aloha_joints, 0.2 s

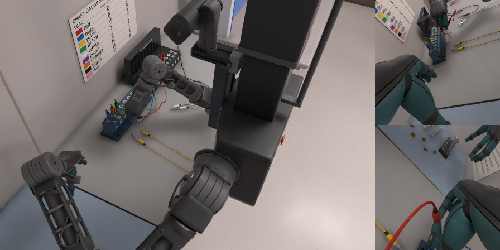R joints 26 14 -24 122 51 -100 -42, 444 -48 165, 25 -1 -97, 2 100 0, 2, tips 18 34 106, 19 57 108, 6 45 63, -10 44 55. L joints 26 60 -9 117 95 -89 -33, 444 288 226, 0 0 -100, -34 94 0, 96, tips 15 12 123, 21 -106 124, 4 -106 125, -13 -107 122. Torso joints 381. Base. Camera -86 666 1148, 26 -60 -76, -90 -43 3
[0.459, 1.047, -0.155, 2.034, 1.651, -1.548, -0.575, 1.00, 0.015, 0.012, 0.123, 0.021, -0.106, 0.124, 0.004, -0.106, 0.125, -0.013, -0.107, 0.122, 0.455, 0.253, -0.425, 2.132, 0.891, -1.746, -0.739, 0.02, 0.018, 0.034, 0.106, 0.019, 0.057, 0.108, 0.006, 0.045, 0.063, -0.010, 0.044, 0.055, 0.381, 0.000, 0.000, 0.000]

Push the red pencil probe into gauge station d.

[0.456, 1.048, -0.153, 2.034, 1.652, -1.547, -0.576, 1.00, 0.015, 0.012, 0.123, 0.021, -0.106, 0.124, 0.004, -0.106, 0.125, -0.013, -0.107, 0.122, 0.504, 0.303, -0.426, 2.127, 0.920, -1.752, -0.554, 0.00, 0.019, 0.040, 0.103, 0.020, 0.052, 0.104, 0.006, 0.045, 0.063, -0.010, 0.044, 0.055, 0.381, 0.000, 0.000, 0.000]
